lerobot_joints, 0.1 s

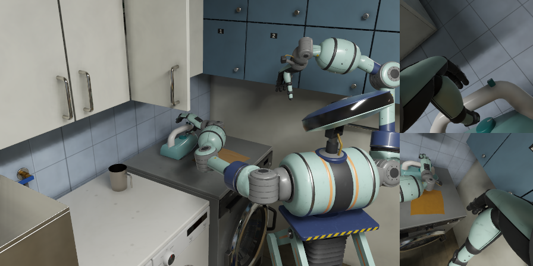R joints 156 14 -96 87 -62 93 -108, 383 24 1288, 0 0 -100, 100 0 0, 96, tips 15 -12 123, 21 106 124, 4 106 125, -13 107 122. L joints 81 24 -78 54 -10 -74 87, 834 357 993, 56 55 -62, -45 -43 -79, 58, tips 15 -10 125, 21 -83 125, 4 -83 125, -12 -84 121. Torso joints 286. Camera -924 664 1716, 90 -20 -39, -22 -98 0
{"right_j1.pos": 156.5, "right_j2.pos": 13.8, "right_j3.pos": -96.1, "right_j4.pos": 86.6, "right_j5.pos": -62.3, "right_j6.pos": 92.9, "right_j7.pos": -107.9, "right_grip.pos": 100, "right_thumb_x.pos": 14.9, "right_thumb_y.pos": -12.0, "right_thumb_z.pos": 123.1, "right_index_x.pos": 21.1, "right_index_y.pos": 105.6, "right_index_z.pos": 124.2, "right_middle_x.pos": 3.9, "right_middle_y.pos": 106.3, "right_middle_z.pos": 125.3, "right_ring_x.pos": -12.6, "right_ring_y.pos": 106.7, "right_ring_z.pos": 121.6, "left_j1.pos": 81.4, "left_j2.pos": 24.0, "left_j3.pos": -77.6, "left_j4.pos": 54.2, "left_j5.pos": -10.1, "left_j6.pos": -73.6, "left_j7.pos": 87.2, "left_grip.pos": 61, "left_thumb_x.pos": 15.1, "left_thumb_y.pos": -9.5, "left_thumb_z.pos": 124.5, "left_index_x.pos": 20.6, "left_index_y.pos": -82.8, "left_index_z.pos": 125.4, "left_middle_x.pos": 4.3, "left_middle_y.pos": -83.1, "left_middle_z.pos": 125.2, "left_ring_x.pos": -12.1, "left_ring_y.pos": -83.5, "left_ring_z.pos": 121.4, "t1.pos": 285.9}

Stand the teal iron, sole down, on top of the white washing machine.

{"right_j1.pos": 156.5, "right_j2.pos": 13.8, "right_j3.pos": -96.1, "right_j4.pos": 86.6, "right_j5.pos": -62.3, "right_j6.pos": 92.9, "right_j7.pos": -107.9, "right_grip.pos": 100, "right_thumb_x.pos": 14.9, "right_thumb_y.pos": -12.0, "right_thumb_z.pos": 123.1, "right_index_x.pos": 21.1, "right_index_y.pos": 105.6, "right_index_z.pos": 124.3, "right_middle_x.pos": 3.9, "right_middle_y.pos": 106.3, "right_middle_z.pos": 125.3, "right_ring_x.pos": -12.6, "right_ring_y.pos": 106.7, "right_ring_z.pos": 121.6, "left_j1.pos": 81.2, "left_j2.pos": 23.6, "left_j3.pos": -77.6, "left_j4.pos": 51.8, "left_j5.pos": -10.5, "left_j6.pos": -71.6, "left_j7.pos": 87.9, "left_grip.pos": 52, "left_thumb_x.pos": 15.0, "left_thumb_y.pos": -12.6, "left_thumb_z.pos": 124.5, "left_index_x.pos": 20.6, "left_index_y.pos": -77.8, "left_index_z.pos": 125.4, "left_middle_x.pos": 4.3, "left_middle_y.pos": -78.1, "left_middle_z.pos": 125.2, "left_ring_x.pos": -12.1, "left_ring_y.pos": -78.5, "left_ring_z.pos": 121.4, "t1.pos": 285.9}
